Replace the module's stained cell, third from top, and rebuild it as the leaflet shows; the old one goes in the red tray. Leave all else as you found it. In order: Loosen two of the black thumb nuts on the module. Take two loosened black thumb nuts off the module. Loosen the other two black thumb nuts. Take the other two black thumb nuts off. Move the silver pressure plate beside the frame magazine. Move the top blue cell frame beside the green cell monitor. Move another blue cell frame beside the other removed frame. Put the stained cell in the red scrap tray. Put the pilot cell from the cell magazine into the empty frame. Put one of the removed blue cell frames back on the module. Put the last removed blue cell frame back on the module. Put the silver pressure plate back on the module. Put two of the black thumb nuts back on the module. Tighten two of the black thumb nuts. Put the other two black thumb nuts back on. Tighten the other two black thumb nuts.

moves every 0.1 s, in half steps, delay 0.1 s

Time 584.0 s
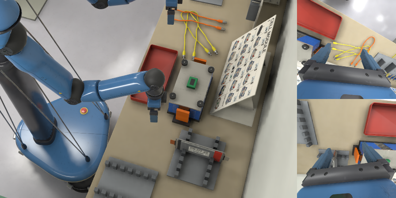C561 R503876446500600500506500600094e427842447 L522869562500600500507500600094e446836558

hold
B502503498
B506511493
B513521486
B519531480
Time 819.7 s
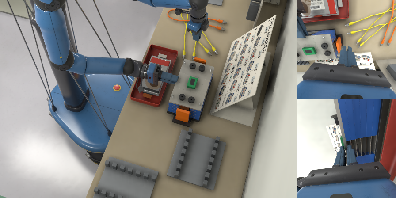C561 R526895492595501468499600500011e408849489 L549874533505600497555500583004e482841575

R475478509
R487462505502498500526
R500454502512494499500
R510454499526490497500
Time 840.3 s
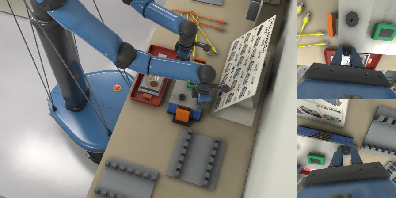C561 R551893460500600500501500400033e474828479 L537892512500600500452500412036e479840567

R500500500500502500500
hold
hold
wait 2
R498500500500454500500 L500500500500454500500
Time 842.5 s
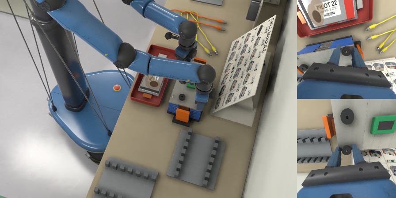C561 R551893460500600500499500600037e474828479 L537892512500600500549500587037e479840567

R500500500500394500500 L500500500500392500500
R500498500500392500500 L500500500500392500500
R500498500500392500500 L500498500500392500500
R498500500500392500500 L498498500500392500500
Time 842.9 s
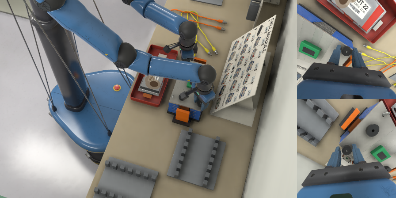C561 R551893460500600500426500567037e474828479 L537893512500600500469500595037e479840567

R498500500500392500500 L498500500500392500500
R500500500500392500500 L500500500500392500500
R500498500500392500500 L500500500500392500500
R500498500500392500500 L500500500500392500500
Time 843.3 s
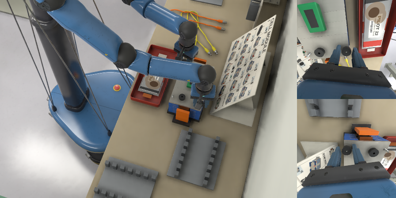C561 R551893460500600500400500491037e474828479 L537893512500600500409500541037e479840567

R500500500500394500500 L500500500500392498500
R500500500500394500500 L500498500500394498500
R500498500500400498500 L498498500500400500500
R500498502500438498500 L498500500500438500500
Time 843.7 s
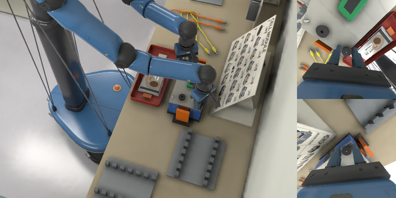C561 R551893460500600500438500421037e474828479 L537893512500600500407500462037e479840567

R498500500500478500500 L500500500500480500500
hold
R500500500500500500463 L500498500500500500463
hold
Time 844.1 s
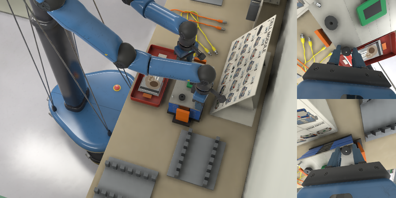C561 R551893460500600500454500411037e474829479 L537893512500600500416500446037e479840567

hold
hold
hold
hold
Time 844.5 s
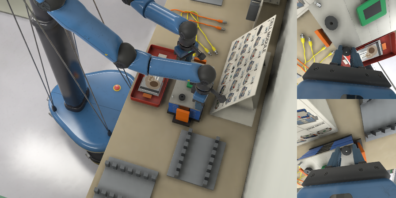C561 R551893460500600500454500411037e474828479 L537892512500600500416500446028e479840567

hold
hold
R498498500500508500500 L500500502500508500500
R498500500500546500500 L500500500500546500500
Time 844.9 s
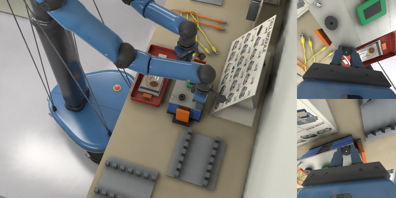C561 R551893460500600500453500411027e474829479 L537892512500600500416500446028e479840567

R498500500500588500500 L500500502500586500500
R500500500500606500500 L500500502500604500500
R500500502500606500500 L500500502500608500500
R500500502500608500500 L500500500500608500500
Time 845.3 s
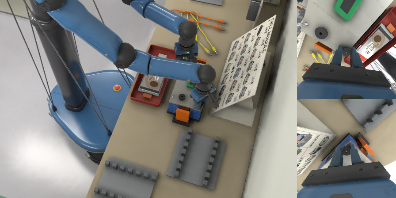C561 R551893460500600500409500458027e474828479 L537892512500600500400500508028e479840567

R500500502500608500500 L500500500500608500500
R500500502500606500500 L500500500500608500500
R500500502500608500500 L500500500500608500500
R500500502500608500500 L500500500500608500500
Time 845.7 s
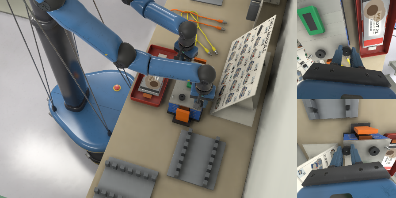C561 R551893460500600500408500538027e474828479 L536893512500600500439500579028e479840567

R502500502500608498500 L500500500500608500500
R502500502500608498500 L500500500500608500500
R502500502500608498500 L500500500500608500500
R502500500500608498500 L500500500500608500500
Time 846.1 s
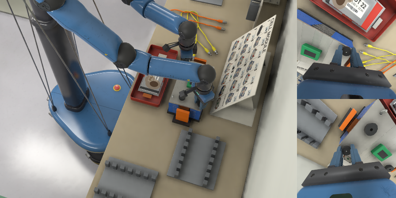C561 R551893460500600500466500594027e474829479 L536893512500600500517500599028e479840567

R502500500500608498500 L500500500500608500500
R502500500500608498500 L500500500500608500500
R502500500500608498500 L500500500500606500500
R502500500500608498500 L500500500500606500500
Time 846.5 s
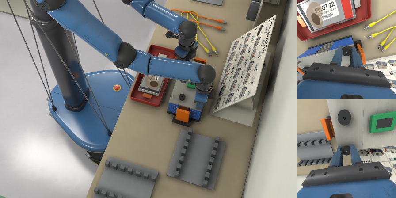C561 R551893460500600500546500589026e473829479 L536893512500600500584500554028e479840567

R502500500500606498500 L500500500500608500500
R502500500500608500500 L500500500500608500500
R502500500500608500500 L500500500500608500500
R502500500500608498500 L500500500500608500500
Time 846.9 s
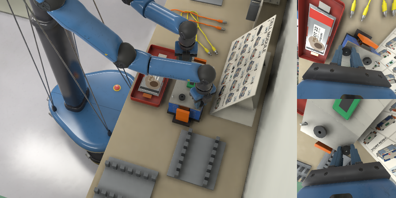C561 R551893460500600500597500526026e474828479 L537893512500600500597500475028e479840567

R502500500500608498500 L500500500500608500500
R500500500500608498500 L500500500500608500500
R500500498500608498500 L500500500500608500500
R500500500500608498500 L500500500500608500500
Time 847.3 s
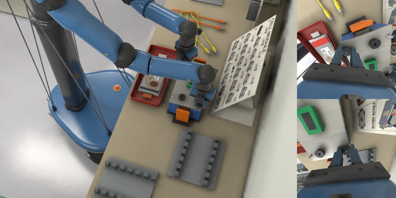C561 R551893460500600500584500446026e474828479 L537893512500600500547500412028e479840567

R500500500500608498500 L500500500500608500500
R500500500500608498500 L500500500500608500500
R500500500500600498514 L500500500500600500515
R500500500500562498511 L500500500500562500510
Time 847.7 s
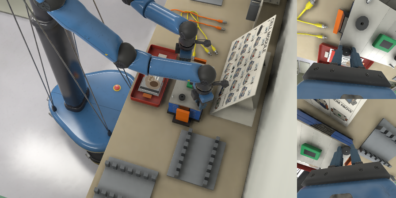C561 R551893460500600500518500402026e474828479 L537893512500600500467500406028e479840567

L500500500500522500500
hold
R500500500500500500500
hold
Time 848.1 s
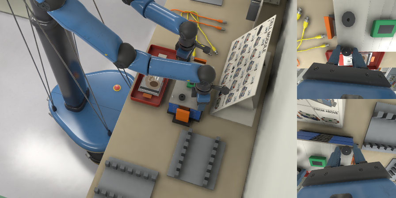C561 R551893460500600500500500400037e473829479 L537893512500600500450500413038e479840567

hold
hold
R500498500498454500500 L498500500500454500500
R500498500498408500500 L498500500500408500500
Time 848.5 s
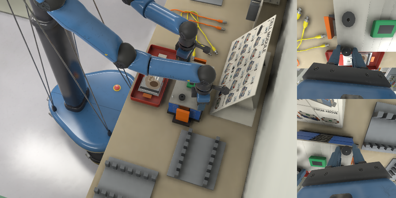C561 R551893460500600500515500401037e474829479 L537893512500600500463500407038e479840567

R500500500500394500500 L500500500500394500500
R498500500500392500500 L500500500500392500500
R500498500500392500500 L500500500500392500500
R500500500500392502500 L500498500500392500500
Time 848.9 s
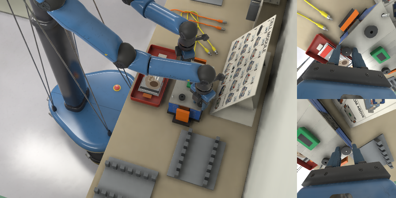C561 R551893460500600500583500444037e473829479 L537893512500600500544500410038e479840567

R500500500500392502500 L500498502500392500500
R500498500500394500500 L500500502500392500500
R500498500500394500500 L498500500500392500500
R498500500500392500500 L498500500500394500500
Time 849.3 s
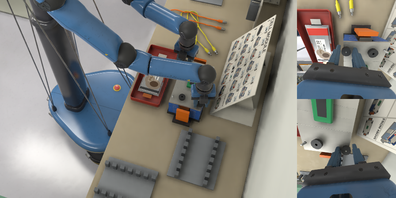C561 R551893460500600500597500522037e474828479 L537893512500600500596500472038e479841567

R498498500500392500500 L500500500500394500500
R500498500500392500500 L500500500500392500500
R500500500500392500500 L500498500500392500500
R500500500500392500500 L500498500500392500500
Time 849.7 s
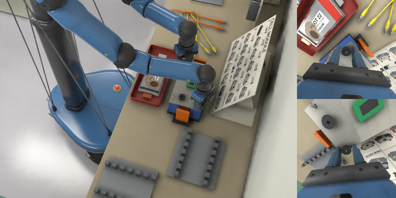C561 R551893460500600500549500587037e474829479 L537893512500600500586500551038e478841567

R500500500500392502500 L500500500500392500500
R500498500498394502500 L498500500500392500500
R498498500500392500500 L500500500500392500500
R498500500500392500500 L500500500500392500500
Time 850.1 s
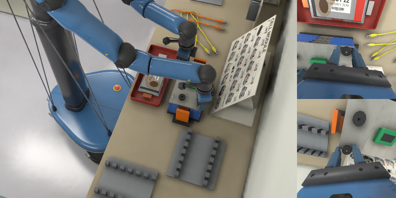C561 R551893460500600500469500595037e474828479 L537893512500600500520500598038e479840567

R500500500500392500500 L500498500500392500500
R500498502500392500500 L498498500500392500500
R500498500500392500500 L500500500498392500500
R500500500500392500500 L500500500498394500500
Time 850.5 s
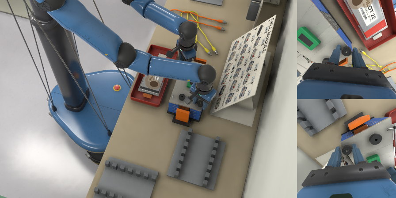C561 R551893460500600500409500541037e474828479 L537893512500600500441500581038e479840567

R500500500500394500500 L500500500500394500500
R498498500500394500500 L500500500500392500500
R498498500500392500500 L498498500500392500500
R500500500500392500500 L498498500500392500500
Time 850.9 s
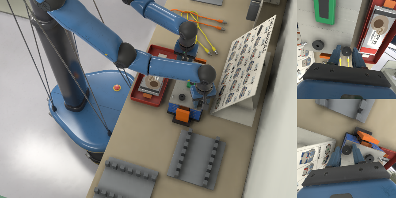C561 R551893460500600500408500461037e474829479 L537893512500600500401500512038e479840567

R500500500500392500500 L500500500500392500500
R500498500500400500500 L500500500500400500500
R500498500500438500500 L500498500500438500500
hold
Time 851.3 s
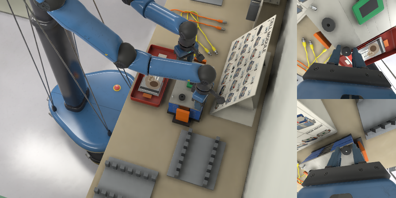C561 R551893460500600500453500412037e474828479 L537893512500600500415500447038e479840567

hold
R498500500500500500463 L500500500500500500463
hold
hold
hold
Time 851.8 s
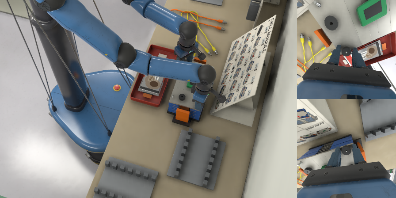C561 R551893460500600500454500411029e474828479 L537893512500600500416500445038e479840567

hold
hold
R500500500500508500500 L500500502500508500500
R500500500498546500500 L500500502500546500500
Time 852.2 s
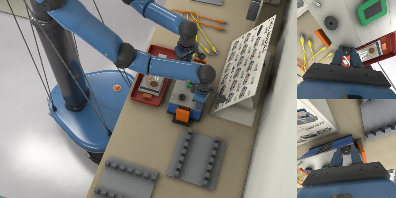C561 R551893460500600500452500412028e474828479 L537893512500600500415500448026e479840567

R500500500498586500500 L500500502500586500500
R500500500500604500500 L500500502500604500500
R500500500500608500500 L500500502500608500500
R500500500498608500500 L500500502500608500500
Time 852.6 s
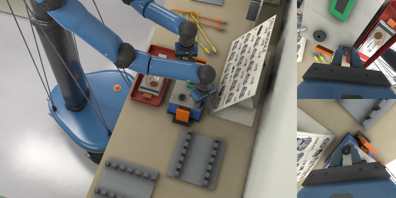C561 R551893460500600500405500468028e474828479 L536893512500600500402500519026e479840567

R500500500498606500500 L500500502500606500500
R500500500500608500500 L500500502500608500500
R500500500500608500500 L500500502500608500500
R500500500500608500500 L500500502500608500500
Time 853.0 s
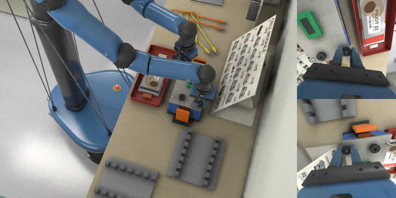C561 R551893460500600500412500547028e474828479 L536893512500600500447500585026e479840567

R502500500500608500500 L500500500500608500500
R502500500500608500500 L502500500500608500500
R502500500500608500500 L502500500500608500500
R502500500500608500500 L502500500500606500500
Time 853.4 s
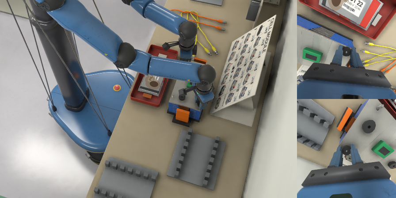C561 R551893460500600500476500597028e474828479 L536893512500600500527500596026e479840567

R502500500500608500500 L502500500500606500500
R502500500500608500500 L502500500500608500500
R502500500498606500500 L500500500500608500500
R502500500498606500500 L500500500500608500500
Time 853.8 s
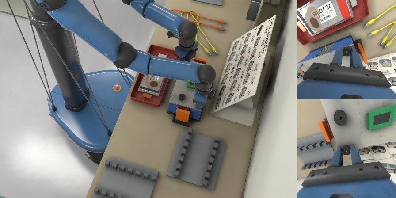C561 R551893460500600500555500584028e474828479 L536893513500600500589500546026e479840567

R502500500498608498500 L500500500500608500500
R502500500498608500500 L500500500500608500500
R502500498500608500500 L500500500500608500500
R502500498500608500500 L500500500500608500500
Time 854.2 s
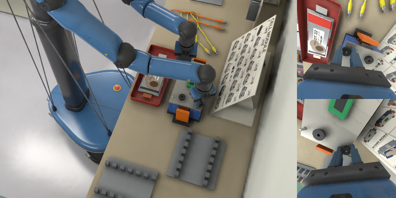C561 R551893460500600500599500516028e474828479 L537893513500600500594500465026e479840567

R502500498500608500500 L500500500500608500500
R502500498500608500500 L500500500500608500500
R500500498500608500500 L500500500500608500500
R500500498500608500500 L500500500500608500500
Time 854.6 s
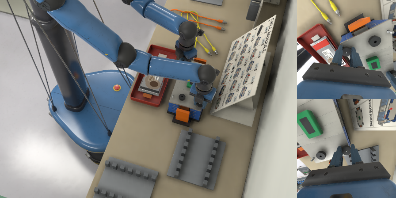C561 R551893460500600500579500438028e474828479 L537893512500600500538500407026e479840567

R500500498498608500500 L500500500500608500500
R500500498498608500500 L498500500500608500500
R500500500500600500515 L498500500502600500514
R500500500500562500509 L498500500502562500511
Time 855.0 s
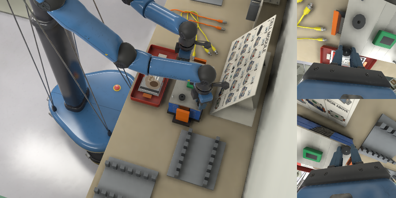C561 R551893460500600500510500400028e474828479 L537893512500600500459500409026e479840567

R500500500498522500500
hold
L500500500500500500500
hold
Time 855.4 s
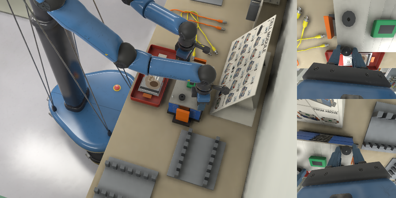C561 R551893460500600500500500400037e474828479 L537893512500600500451500413037e479840567

hold
hold
R500500500500454500500 L498500500500454500500
R500500500500408500500 L498500500500408500500
R500498500500394500500 L500498500500394500500
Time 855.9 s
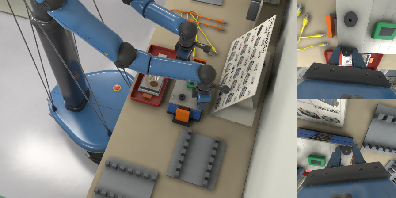C561 R551893460500600499525500403037e474828479 L536893512500600500473500404037e478841567

R498498500500392500500 L500498500500392500500
R498500500500392500500 L500500500500392500500
R500500500500392500500 L500500500500392500500
R500500500500392500500 L500498500500392500500
